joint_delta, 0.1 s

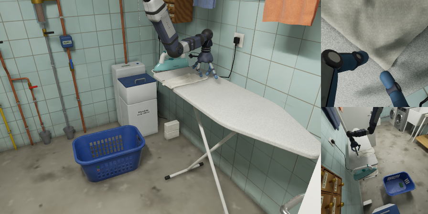R joints -3 22 84 1 -106 9, 423 21 923, 0 0 -100, 99 -13 0, 29, tips 0 -23 147, 114 0 129, 0 23 147, -115 0 129. Torso joints 667. Base. Camera -684 -971 1466, 53 71 -47, 79 -61 -2

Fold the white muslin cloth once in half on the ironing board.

R500497504493502508501i500500500m500500500r500500500 B500500500
